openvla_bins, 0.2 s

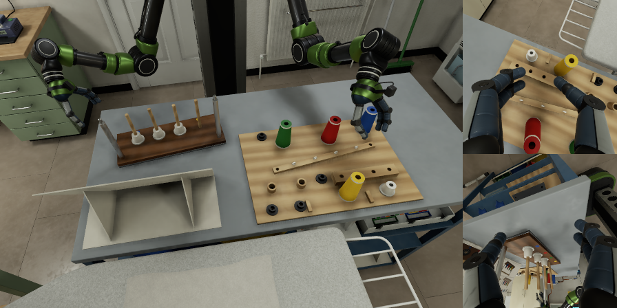R -543 -161 1044, 45 58 68, 12 -79 60, 110, tips 0 -65 146, 12 62 147, -12 63 147. L 415 -71 806, 30 91 29, -89 38 -24, 45, tips 0 31 146, 12 -31 147, -12 -31 147. Base. Camera 813, -4 -60 -80

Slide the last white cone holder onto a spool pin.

128 128 128 128 128 128 223 128 128 128 128 128 128 128 128 128 148 155 132 126 129 129 91 128 128 128 128 128 128 128 128 128 128 128 128
